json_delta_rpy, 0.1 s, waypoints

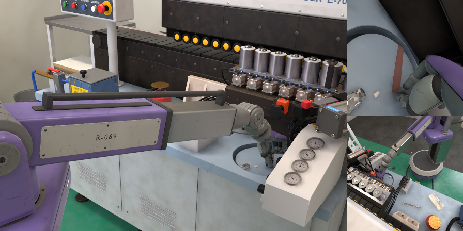R 734 399 41, 22 -18 -96, 70 71 3, 0, tips 14 38 121, 18 48 119, 7 33 70, -8 29 65, -17 31 57. Camera 297 -590 669, 11 90 -41, 99 -11 2

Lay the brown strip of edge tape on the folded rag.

{"arm": {"position": {"x": -22.3, "y": -8.9, "z": 29.8}, "rotation": {"roll": 0.2, "pitch": -3.1, "yaw": -0.3}, "thumb": {"thumb_x": 3.1, "thumb_y": 8.0, "thumb_z": -2.5}, "index": {"index_x": 1.1, "index_y": -5.5, "index_z": -2.5}, "middle": {"middle_x": 0.0, "middle_y": 0.0, "middle_z": -0.5}, "ring": {"ring_x": 0.0, "ring_y": 0.0, "ring_z": -2.0}, "little": {"little_x": 0.7, "little_y": 0.0, "little_z": 1.3}}}
